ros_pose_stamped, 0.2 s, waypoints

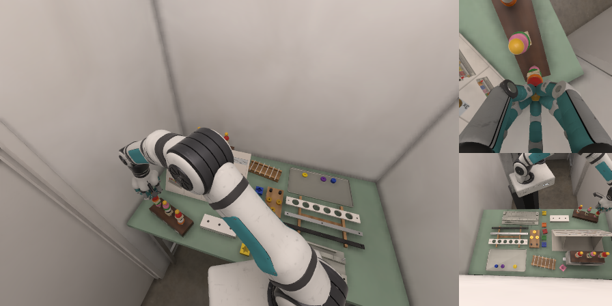R 516 452 159, 2 3 -100, 40 92 4, 11, tips 0 -13 146, 13 -4 146, 8 11 146, -8 12 146, -13 -4 146. Base. Camera 22 179 877, 69 -10 -72, -14 -99 0
pose: {position: {x: 0.5160, y: 0.4522, z: 0.1587}, orientation: {x: 0.203, y: 0.979, z: 0.018, w: 0.005}}
gripper: {position: 0.0110}
thumb: {thumb_x: 0.0000, thumb_y: -0.0129, thumb_z: 0.1459}
index: {index_x: 0.0127, index_y: -0.0039, index_z: 0.1462}
middle: {middle_x: 0.0080, middle_y: 0.0109, middle_z: 0.1460}
ring: {ring_x: -0.0080, ring_y: 0.0115, ring_z: 0.1463}
little: {little_x: -0.0127, little_y: -0.0039, little_z: 0.1463}
base: {forward: 0.0000, left: 0.0000, turn_left: 0.000}

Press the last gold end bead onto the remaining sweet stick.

pose: {position: {x: 0.5157, y: 0.4519, z: 0.1549}, orientation: {x: 0.203, y: 0.979, z: 0.018, w: 0.005}}
gripper: {position: 0.0003}
thumb: {thumb_x: 0.0010, thumb_y: 0.0030, thumb_z: 0.1357}
index: {index_x: -0.0106, index_y: 0.0046, index_z: 0.1296}
middle: {middle_x: -0.0053, middle_y: -0.0096, middle_z: 0.1295}
ring: {ring_x: 0.0045, ring_y: -0.0088, ring_z: 0.1306}
little: {little_x: 0.0105, little_y: 0.0049, little_z: 0.1296}
base: {forward: 0.0001, left: -0.0001, turn_left: 0.000}
